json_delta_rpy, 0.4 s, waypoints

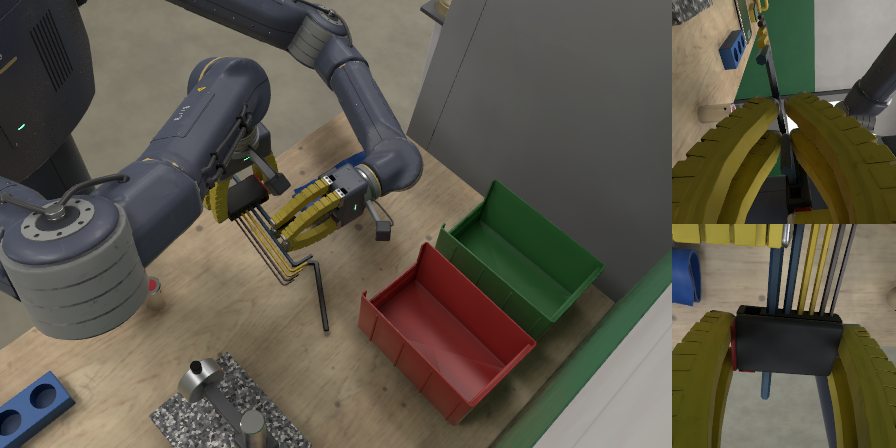R 421 11 1072, 0 0 -100, -51 -86 0, 72. L 506 -30 1071, -51 -86 0, 0 0 100, 4. Camera 729 -487 1929, -15 51 -85, 93 37 6

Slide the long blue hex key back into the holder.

{"right": {"position": {"x": 3.3, "y": -1.2, "z": 1.3}, "rotation": {"roll": -0.3, "pitch": -0.6, "yaw": -0.1}, "grip": 0.56}, "left": {"position": {"x": -31.7, "y": 17.3, "z": 2.5}, "rotation": {"roll": 0.0, "pitch": 0.1, "yaw": -0.4}, "grip": 0.25}}
